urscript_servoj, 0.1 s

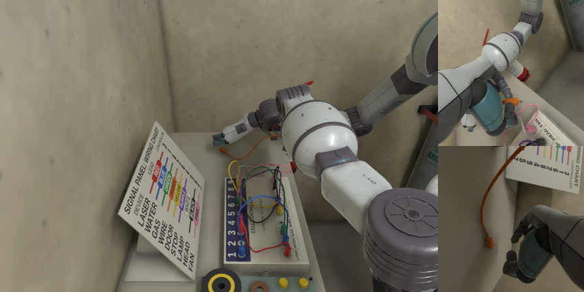R joints 28 29 -15 109 3 -56 -34, 757 -334 61, 54 -60 -59, 74 67 1, 8, tips 24 38 133, 26 79 135, 9 54 93. L joints 92 33 -85 116 89 -56 -33, 519 -105 177, 16 -5 -99, 33 95 0, 1, tips 24 -42 133, 27 -71 136, 8 -56 78. Torso joints 529. Base. Camera 703 747 761, 5 -83 -56, -100 -4 -3
servoj([0.4922, 0.5121, -0.2615, 1.8980, 0.0603, -0.9745, -0.5871]) # right
rq_move(237) # right
set_thumb([0.024, 0.038, 0.133]) # right
set_index([0.026, 0.079, 0.135]) # right
set_middle([0.009, 0.054, 0.093]) # right
servoj([1.6003, 0.5753, -1.4790, 2.0202, 1.5568, -0.9830, -0.5813]) # left
rq_move(253) # left
set_thumb([0.024, -0.042, 0.133]) # left
set_index([0.027, -0.071, 0.136]) # left
set_middle([0.008, -0.056, 0.078]) # left
set_torso([0.529])
set_base([0.000, 0.000, 0.0000])

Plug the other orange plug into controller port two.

servoj([0.4647, 0.4591, -0.2629, 1.8750, -0.0592, -0.9629, -0.5440]) # right
set_thumb([0.024, 0.037, 0.133]) # right
set_middle([0.009, 0.055, 0.092]) # right
servoj([1.5977, 0.5768, -1.4779, 2.0226, 1.5514, -0.9773, -0.5824]) # left
rq_move(255) # left
set_thumb([0.025, -0.049, 0.131]) # left
set_index([0.029, -0.064, 0.132]) # left
set_base([0.000, 0.000, -0.0003])
